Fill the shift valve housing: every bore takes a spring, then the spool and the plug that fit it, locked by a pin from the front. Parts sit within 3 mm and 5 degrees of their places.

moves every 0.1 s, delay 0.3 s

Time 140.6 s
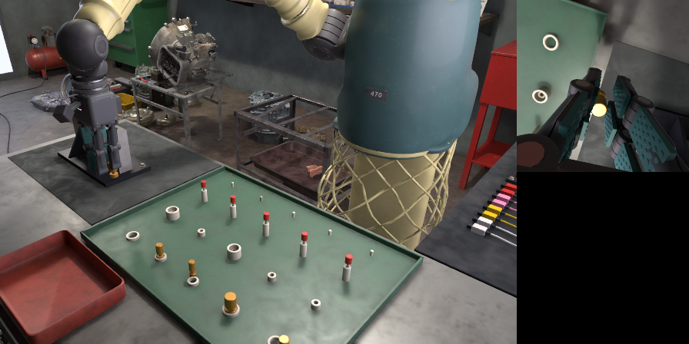C529 R422598441500600499426501568016e462485541

R474483541e493495535
R474490541e492498534
R474495545e492500535
R475496546e494501537
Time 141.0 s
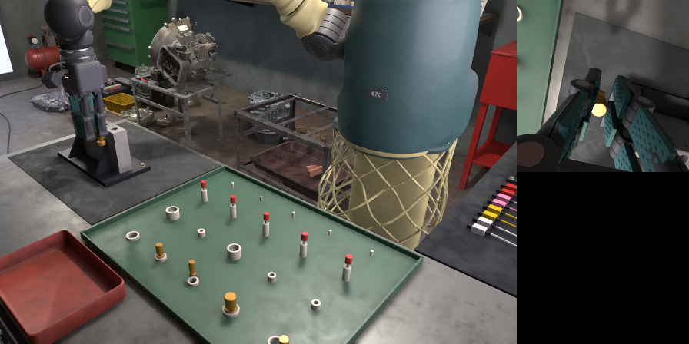C529 R410588460500600499426501567016e458481559

R475497545e494503535
R474498544e493505533
R474501545e493506533
R475503545e494507532
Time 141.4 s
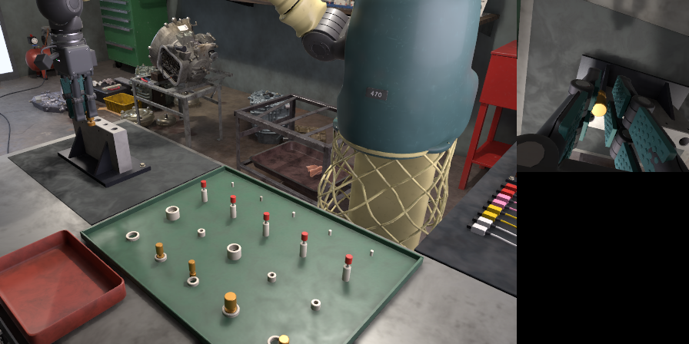C529 R399586479500600499426501568016e455481575

R478503542e496506530
R482501538e497505526
R485501531e498505521
R488502523e498505514
